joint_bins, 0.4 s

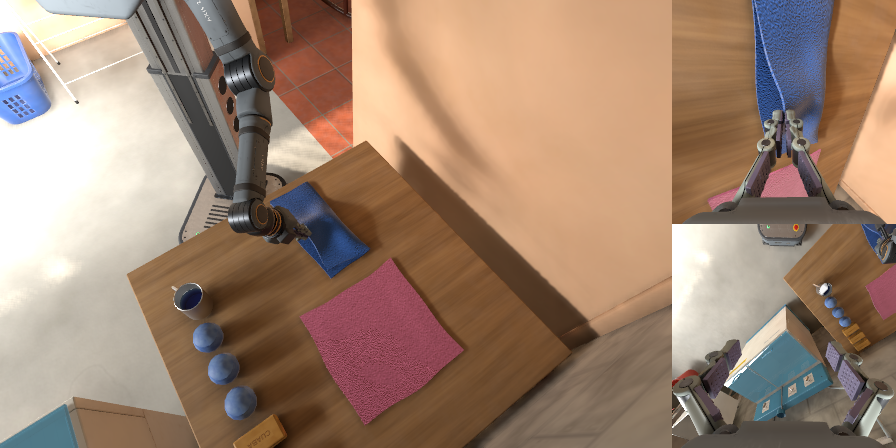R joints 110 -23 3 8 -111 25, 606 28 1372, 0 0 -100, 0 100 0, 106. L joints 8 24 67 3 -95 40, 358 478 824, -36 32 -88, -65 58 48, 2. Torso joints 869. Camera 805 692 1701, -48 -13 -87, -19 98 -5

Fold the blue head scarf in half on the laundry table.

129 128 126 128 129 128 255 133 124 121 122 130 127 0 128
